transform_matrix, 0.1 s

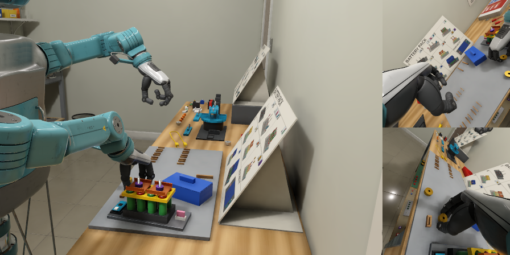R 443 25 26, 0 0 -100, 49 87 0, 20, tips 15 29 124, 24 64 125, 6 64 125. L 437 266 198, -1 0 -100, -97 25 1, 12, tips 18 -28 107, 18 -66 108, 6 -44 74. Camera 700 -760 442, -14 95 -28, 99 15 2
right matrix: -0.872 0.489 0.003 0.443 0.489 0.872 -0.001 0.025 -0.003 0.000 -1.000 0.026; gripper: 0.020; thumb: 0.015 0.029 0.124; index: 0.024 0.064 0.125; middle: 0.006 0.064 0.125
left matrix: -0.248 -0.969 -0.007 0.437 -0.969 0.248 0.004 0.266 -0.002 0.008 -1.000 0.198; gripper: 0.012; thumb: 0.018 -0.028 0.107; index: 0.018 -0.066 0.108; middle: 0.006 -0.044 0.074

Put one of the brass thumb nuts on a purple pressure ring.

right gripper: 0.004; thumb: 0.015 0.031 0.124; index: 0.024 0.061 0.125; middle: 0.006 0.061 0.125
left matrix: -0.248 -0.969 -0.007 0.436 -0.969 0.248 0.004 0.266 -0.002 0.008 -1.000 0.198; index: 0.018 -0.065 0.108
